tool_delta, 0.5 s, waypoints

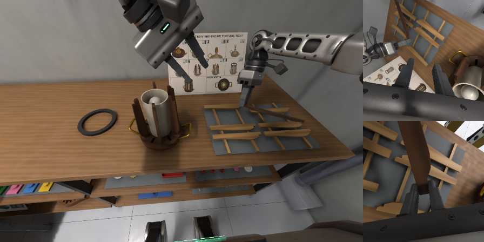R 248 317 382, -10 91 -40, -73 -34 -59, 20. L 29 127 269, 58 79 20, -75 61 -26, 36. Base. Head -5 48. Camera 427, 0 74 67, 100 0 0

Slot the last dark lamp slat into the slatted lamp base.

R501543506471504561480 L500500500500500500500 B500500500
